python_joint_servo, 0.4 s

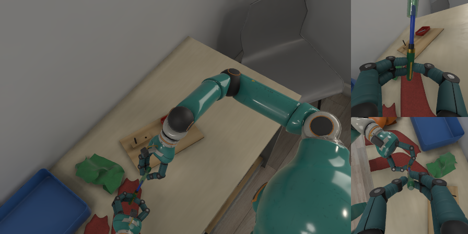R joints 106 38 -48 104 -103 82 -71, 504 93 1004, 26 50 -83, 91 -41 4, 4, tips 0 -12 145, 12 8 146, -12 10 146. L joints 39 41 5 110 -91 64 -156, 539 153 891, 41 -85 -34, -88 -27 -40, 7, tips 0 13 129, 12 -11 130, -12 -11 130. Torso joints 390. Base. Camera 182 417 2010, 29 -46 -84, -88 -48 -4
right.servo_j([1.845, 0.662, -0.842, 1.807, -1.790, 1.437, -1.241])
right.gripper.move(0.004)
right.move_thumb(0.000, -0.012, 0.145)
right.move_index(0.012, 0.008, 0.146)
right.move_middle(-0.012, 0.010, 0.146)
left.servo_j([0.677, 0.721, 0.082, 1.926, -1.580, 1.120, -2.715])
left.gripper.move(0.007)
left.move_thumb(0.000, 0.013, 0.129)
left.move_index(0.012, -0.011, 0.130)
left.move_middle(-0.012, -0.011, 0.130)
torso.move(0.390)
base.move(0.000, 0.000, 0.000)

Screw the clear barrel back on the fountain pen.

right.servo_j([1.825, 0.616, -0.884, 1.762, -1.833, 1.404, -1.251])
right.gripper.move(0.000)
right.move_thumb(0.000, -0.008, 0.144)
right.move_index(0.012, 0.005, 0.146)
right.move_middle(-0.012, 0.008, 0.145)
left.gripper.move(0.000)
left.move_thumb(0.000, 0.001, 0.121)
left.move_index(0.012, -0.001, 0.124)
left.move_middle(-0.012, -0.001, 0.125)
